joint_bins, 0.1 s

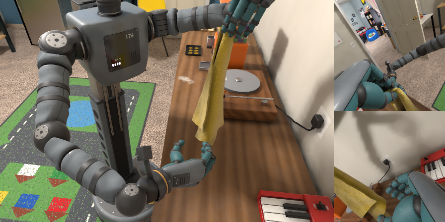R joints 62 30 -60 55 142 -73 -7, 492 -14 226, -63 74 -22, 76 65 0, 45, tips 15 17 124, 21 77 125, 4 76 125, -13 77 122, -28 79 109. L joints 104 36 -48 62 124 -104 -21, 432 131 484, -19 -31 -93, -24 93 -27, 0, tips 16 -41 125, 23 -52 126, 4 -50 126, -12 -47 121, -27 -49 110. Torso joints 740. Camera 773 -328 697, -60 48 -65, 62 78 1

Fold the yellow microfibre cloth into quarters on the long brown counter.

129 126 128 123 128 125 127 120 128 128 128 128 128 128 128 128 128 128 128 128 128 128 128 129 126 128 126 128 126 125 0 128 128 128 128 128 128 128 128 128 128 128 128 128 128 128 128
